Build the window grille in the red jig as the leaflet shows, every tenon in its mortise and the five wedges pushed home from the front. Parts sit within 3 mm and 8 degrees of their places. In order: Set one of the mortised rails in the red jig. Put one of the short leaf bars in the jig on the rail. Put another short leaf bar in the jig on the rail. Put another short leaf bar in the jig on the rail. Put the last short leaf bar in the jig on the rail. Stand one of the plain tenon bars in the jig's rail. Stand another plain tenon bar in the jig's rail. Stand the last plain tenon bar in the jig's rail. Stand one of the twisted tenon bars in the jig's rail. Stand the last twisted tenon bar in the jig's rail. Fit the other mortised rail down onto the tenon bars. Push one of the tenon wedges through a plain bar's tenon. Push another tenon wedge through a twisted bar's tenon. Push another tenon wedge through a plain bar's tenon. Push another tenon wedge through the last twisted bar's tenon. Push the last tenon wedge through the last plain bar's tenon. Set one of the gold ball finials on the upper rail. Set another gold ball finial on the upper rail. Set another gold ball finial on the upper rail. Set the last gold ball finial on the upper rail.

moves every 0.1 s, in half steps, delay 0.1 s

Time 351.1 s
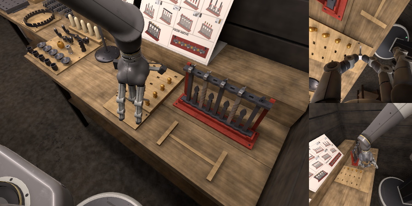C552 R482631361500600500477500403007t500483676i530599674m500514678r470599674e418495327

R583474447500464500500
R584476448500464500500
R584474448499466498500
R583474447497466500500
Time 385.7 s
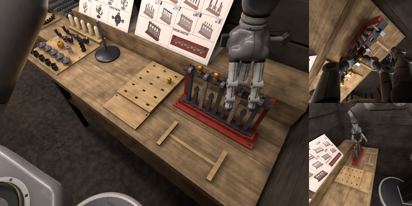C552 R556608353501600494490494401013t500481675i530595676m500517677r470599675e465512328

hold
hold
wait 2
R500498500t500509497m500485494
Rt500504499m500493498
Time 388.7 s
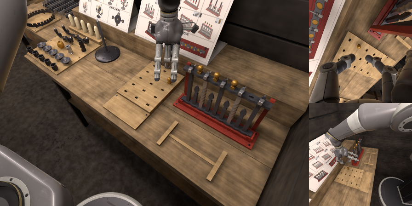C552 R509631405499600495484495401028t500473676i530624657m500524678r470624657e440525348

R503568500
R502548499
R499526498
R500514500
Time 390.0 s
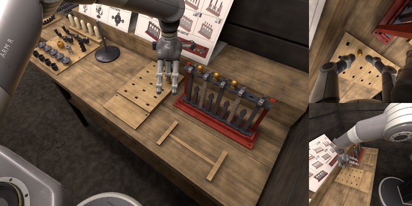C552 R510647405499600495488495401028t500473676i530624657m500524678r470624657e443535351

R500528500
R502518499t500503500m500496500
R500510497t500504500m500495500
hold
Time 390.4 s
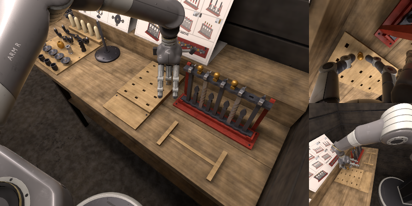C552 R510653405499600495490495401028t500473676i530624657m500524678r470624657e444538352

R498502501t500504500m500495500
R498502501t500504500m500495500
Rt500504500
Rt500499500m500499500
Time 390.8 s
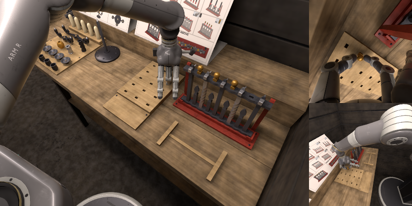C552 R510654405499600495490495401017t500478675i530624657m500518678r470624657e443538352

Rt500503499i500498502m500494498r500498501
Rt500507497i500495504m500487494r500494505
R502498499t500511496i500493506m500483493r500493506
R502486499i500492506r500492506
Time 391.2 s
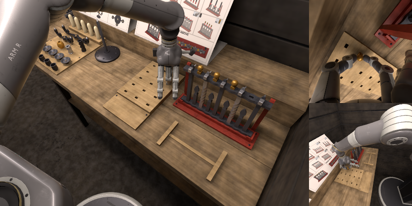C552 R510654405499600495490495401014t500478675i530622659m500516677r470621660e443538352

R502470499t500511496i500492506r500492506
R500452500i500492506r500492506
R498436501i500492505r500492505
R497416500i500492505r500492505
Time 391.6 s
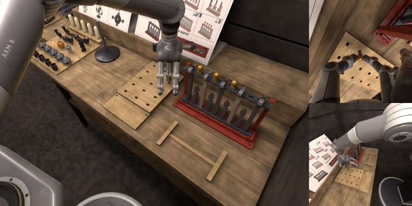C552 R510648405499600495490495401013t500479675i530614665m500516677r470613666e443535351

R500398497i500492505r500492505
R502392493i500492505r500492505
R504394489i500492504r500492505
R508394481498502501500i500492504r500494503
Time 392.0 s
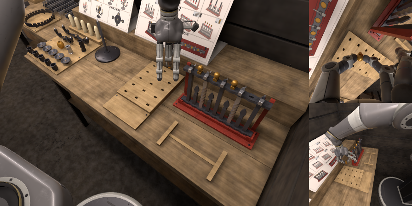C552 R510627404499600496490496401013t500479675i530604671m500516677r470604672e440523347

R510396477i500493504
R512396470
R519400463r500498501
R538418451498502501500
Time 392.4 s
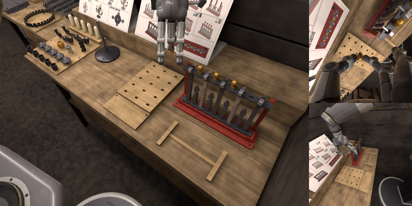C552 R512601398499600496489495401013t500479675i530596676m500516677r470597675e439512340

R558442438
R574470428498502501500
R577492423
R579502422
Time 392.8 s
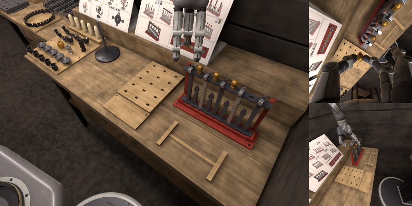C552 R526590384499600495488495401013t500479675i530595677m500516677r470596676e444506333

R577502423500502500500
R580500426
R579500429
R579502429499502498500
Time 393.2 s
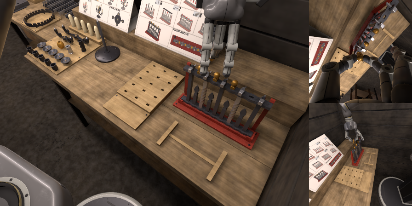C552 R543591367498600495487495401013t500479675i530595677m500516677r470596676e455506329

R577500426
R575498424500502500500
R572500427
R562514437
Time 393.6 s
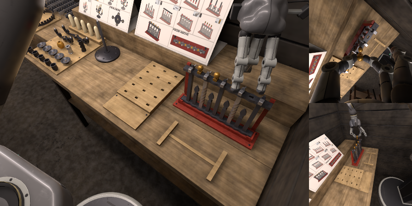C552 R560591351498600495485494401013t500479675i530595677m500516677r470596676e467509324

R548530451
R526540472499502498500
R510540493
R500530503
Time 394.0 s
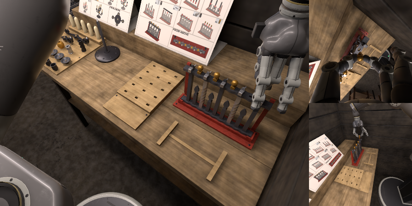C552 R569598342498600494485494401013t500479675i530595677m500516677r470596676e475513321

R497518502
hold
hold
hold
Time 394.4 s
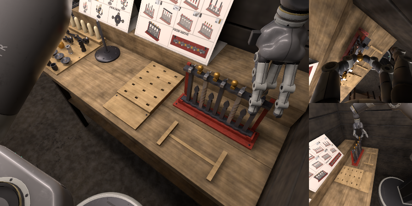C552 R569601343498600494484494401013t500479675i530595677m500516677r470596676e475515322

hold
R500500500500498500500
R499504498502494499500
R499508498505490496500
R497510500503492498500
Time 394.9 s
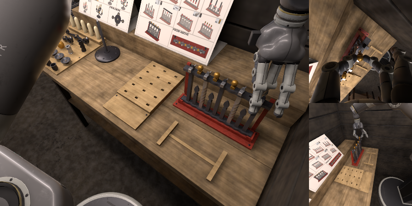C552 R569602343499600495487494401013t500479675i530595677m500516677r470596676e475514322

R497510500502496499500
R499510498
R499510498
R500510500
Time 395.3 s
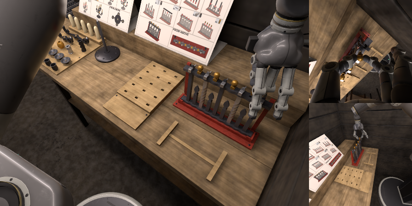C552 R568604343500600496491496401013t500479675i530595677m500516677r470596676e474513322

R500510500
R500510500
R499510498
R497510500
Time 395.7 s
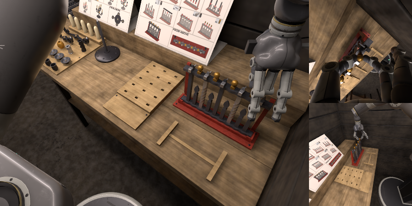C552 R568606343500600496490496401013t500479675i530595677m500516677r470596676e474514323

R498510501
R500512500
R500510500
R500498500
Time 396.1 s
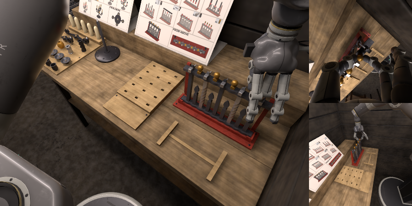C552 R568609343500600496490497401013t500480675i530595677m500516677r470596676e475514323

hold
R500500500
hold
hold
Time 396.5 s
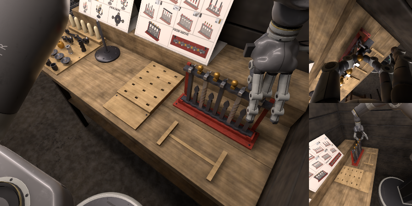C552 R568608343500600496490496401013t500479675i530595677m500516677r470596676e475514323

hold
Rt500508497m500488496
R502498499t500503499m500495499
R502496499t500499500m500501500
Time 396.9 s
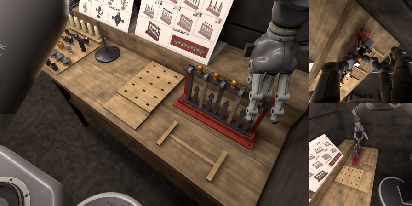C552 R568608343500600496490496401013t500479675i530595677m500516677r470596676e475514323

R500492500t500498500m500502500
R500484500t500497500m500503499
R500472500t500496500m500503499
R499456498t500496500i500502499m500504500r500502499
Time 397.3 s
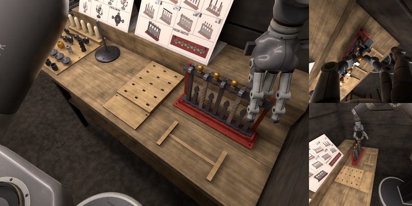C552 R568607343500600496490497401017t500478675i530595677m500518678r470596676e474514323

R494442495i500515492m500505500r500514492
R475442481i500517491m500504501r500517490
R454450467i500516490r500516490
R437460455t500499501i500513490r500516489
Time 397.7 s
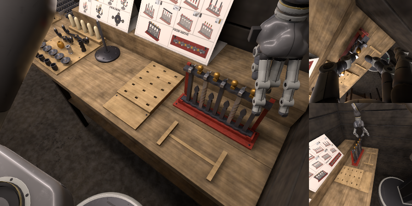C552 R566595341501600497490497401026t500474675i530606671m500523677r470606671e471508320

R429468446i500511492m500501500r500513490
R426476446i500511491
R431478450i500507494r500504496
R448482462r500504496
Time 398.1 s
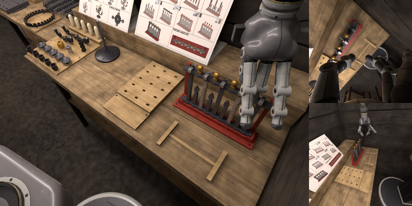C552 R551588330501600497490497400029t500473676i530620661m500525678r470621660e457493313

R465488474i500502498
R481494485r500503497
R488496491
hold
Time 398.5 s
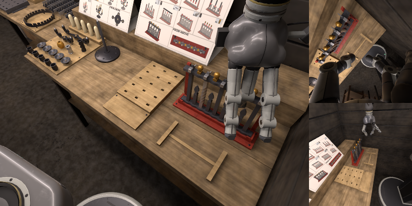C552 R543585323501600497491497400029t500473676i530624657m500525678r470621661e449487307

Rr500503497
Rr500503497
hold
Rr500503497
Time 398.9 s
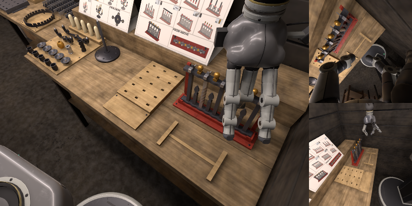C552 R542585323500600497490497401029t500473676i530624657m500525678r470618662e449486307

Rr500503497
Rr500503497
Rr500504496
hold
Rr500506495
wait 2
Rr500505496
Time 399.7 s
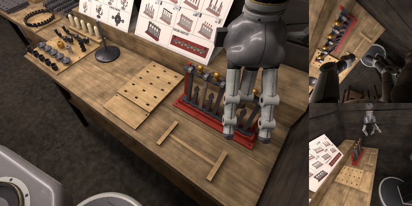C552 R542585323500600496490497401029t500473676i530624657m500525678r470617664e449486307

Rr500505496
Rr500505496
Rr500505496
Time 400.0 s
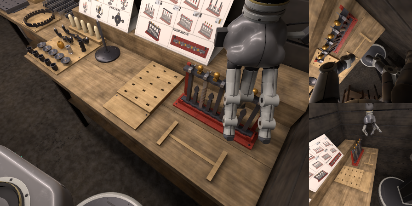C552 R542585323500600496490497401029t500473676i530624657m500525678r470621661e449486307

hold
hold
Rr500502498
done
